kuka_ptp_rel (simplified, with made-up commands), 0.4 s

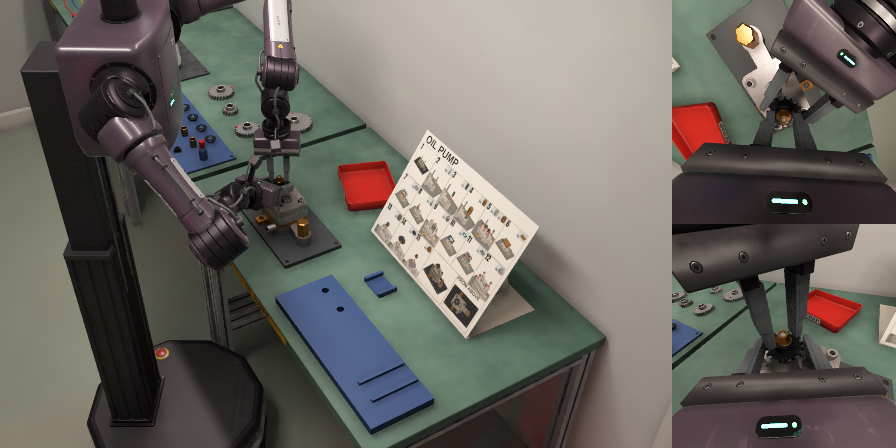R joints 47 29 -119 107 34 -21 44, 336 127 97, 46 80 -37, 86 -50 0, 54. L joints 97 35 -122 123 -63 -10 -98, 337 129 123, -1 0 -100, -100 4 1, 26. Torso joints 896. Base. Camera 490 -1447 1256, 0 77 -63, 100 0 0

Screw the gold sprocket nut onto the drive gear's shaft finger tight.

R: GRIP(43.6)
L: PTP_REL {A1 -0.01, A2 0.22, A3 -0.12, A4 0.36, A5 0.29, A6 -0.66, A7 0.39}
L: GRIP(0.0)
